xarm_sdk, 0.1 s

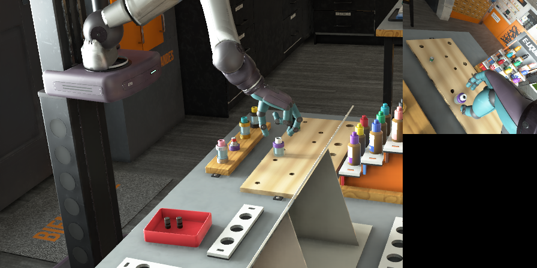R 624 -63 80, -1 1 -100, 88 48 0, 45, tips 14 16 125, 24 76 126, 7 77 125, -10 41 66, -22 39 60. Base. Camera 1266 -1505 733, -48 79 -38, 87 49 -8
arm.set_servo_cartesian([624.3, -62.7, 79.6, -179.8, -0.7, 118.4])
arm.set_gripper_position(401)
arm.move_thumb(14.4, 16.2, 124.9)
arm.move_index(23.9, 76.4, 125.6)
arm.move_middle(6.6, 76.5, 125.1)
arm.move_ring(-9.7, 40.7, 66.1)
arm.move_little(-21.7, 38.8, 59.8)
base.move(0.0, 0.0, 0.0)

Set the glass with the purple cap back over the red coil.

arm.set_servo_cartesian([623.7, -62.2, 68.0, -179.8, -0.7, 118.4])
arm.set_gripper_position(404)
arm.move_thumb(14.5, 16.3, 124.9)
arm.move_index(23.9, 76.5, 125.6)
arm.move_middle(6.7, 76.4, 125.1)
arm.move_ring(-9.7, 40.8, 66.2)
arm.move_little(-21.5, 38.8, 59.8)
